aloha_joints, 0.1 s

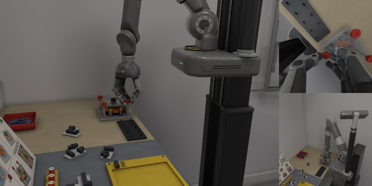R joints 12 29 -7 144 22 9 -10, 352 -98 98, 0 0 -100, 82 -57 0, 19, tips 0 -21 176, 30 13 176, 0 21 178, -30 13 176. Torso joints 873. Base. Camera 500 1081 467, -16 -95 -28, -99 16 2
[0.210, 0.501, -0.116, 2.518, 0.388, 0.159, -0.171, 0.12, 0.000, -0.021, 0.176, 0.030, 0.013, 0.176, 0.000, 0.021, 0.178, -0.030, 0.013, 0.176, 0.873, 0.000, 0.000, 0.000]

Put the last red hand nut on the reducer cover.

[0.136, 0.510, -0.188, 2.516, 0.607, 0.176, 0.103, 0.03, 0.000, -0.013, 0.173, 0.030, 0.014, 0.176, 0.000, 0.010, 0.175, -0.030, 0.013, 0.176, 0.873, 0.000, 0.000, 0.000]
